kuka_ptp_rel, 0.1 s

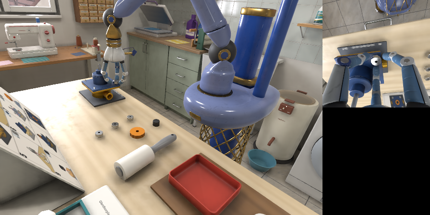R joints 47 27 8 105 -5 49 -88, 399 -296 86, 0 0 -100, 63 78 0, 36, tips 0 -26 147, 22 13 146, -23 13 147. Torso joints 558. Base. Camera 801 448 410, -60 -64 -48, -75 65 6

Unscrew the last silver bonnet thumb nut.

GRIP(29.9)
SET_thumb({thumb_x 0.0, thumb_y 4.6, thumb_z -0.1})
SET_index({index_x -4.1, index_y -2.1, index_z 0.0})
SET_middle({middle_x 5.5, middle_y -1.8, middle_z -0.2})
